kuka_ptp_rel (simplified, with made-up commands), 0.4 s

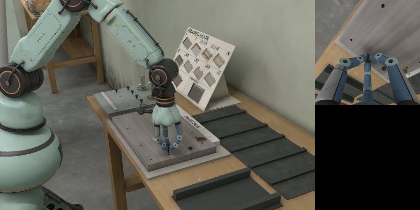R joints 41 30 101 8 42 -62, 364 -332 56, 0 -1 -100, 97 26 0, 9, tips 0 -10 146, 12 7 146, -12 7 146. Torso joints 255. Base. Camera -71 -1340 699, 34 84 -41, 92 -40 -5

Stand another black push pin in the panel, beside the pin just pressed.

PTP_REL {A1 0.02, A2 0.58, A3 -0.65, A4 -0.01, A5 0.06, A6 -0.01}
GRIP(0.0)
